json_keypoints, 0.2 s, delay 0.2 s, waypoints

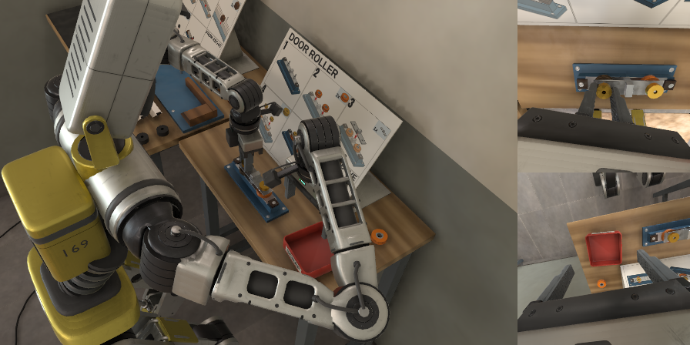R 347 -205 182, 0 0 -100, 0 100 0, 110. L 377 68 66, 0 0 -100, -25 -97 0, 24. Base. Camera -83 -646 970, 38 55 -74, 83 -56 1
{"right": {"points": [347.0, -204.9, 301.5, 347.0, -269.9, 181.5, 347.0, -139.9, 181.5]}, "left": {"points": [377.0, 68.9, 186.1, 371.6, 47.0, 66.1, 382.6, 90.0, 66.0]}, "base": [0.0, 0.0, 0.000]}

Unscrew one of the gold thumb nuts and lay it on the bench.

{"right": {"points": [347.8, -203.9, 301.4, 347.8, -268.9, 181.4, 347.8, -138.9, 181.4]}, "left": {"points": [377.9, 68.2, 188.1, 377.7, 48.2, 68.1, 378.2, 87.7, 68.0]}, "base": [0.0, 0.0, 0.001]}
